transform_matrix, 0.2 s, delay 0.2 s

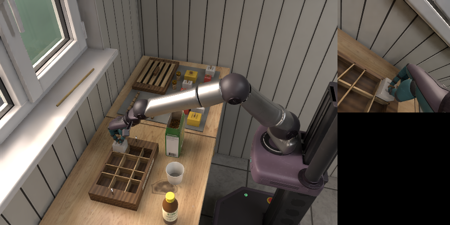R 717 159 109, 4 0 -100, 100 -5 4, 0, tips 15 37 124, 16 53 125, 6 46 63, -10 43 56, -22 42 50. Base. Camera 284 886 1052, 20 -70 -69, -96 -27 -1
matrix: 0.051 0.998 0.039 0.717 0.999 -0.051 -0.002 0.159 0.000 0.039 -0.999 0.109; gripper: 0.000; thumb: 0.015 0.037 0.124; index: 0.016 0.053 0.125; middle: 0.006 0.046 0.063; ring: -0.010 0.043 0.056; little: -0.022 0.042 0.050
base: 0.000 0.000 0.000

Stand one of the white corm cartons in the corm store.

matrix: 0.051 0.998 0.038 0.717 0.999 -0.051 -0.002 0.159 0.000 0.038 -0.999 0.095; thumb: 0.017 0.048 0.120; index: 0.018 0.042 0.121; middle: 0.006 0.045 0.063; little: -0.021 0.042 0.050
